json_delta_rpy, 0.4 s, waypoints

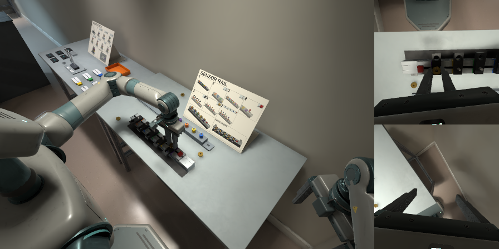R 525 -499 244, 0 0 -100, -65 -76 0, 128. L 526 88 80, 0 0 -100, -12 99 0, 26. Base. Camera 174 -387 814, 48 51 -71, 71 -70 -1

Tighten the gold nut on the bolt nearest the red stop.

{"right": {"position": {"x": 0.0, "y": 0.4, "z": -0.3}, "rotation": {"roll": 0.2, "pitch": 0.1, "yaw": 0.1}}, "left": {"position": {"x": 0.0, "y": -0.1, "z": -0.1}, "rotation": {"roll": 0.1, "pitch": -0.3, "yaw": -57.0}, "grip": 0.14}, "base": {"forward": 0.0, "left": 0.2, "turn_left": 0.0}}
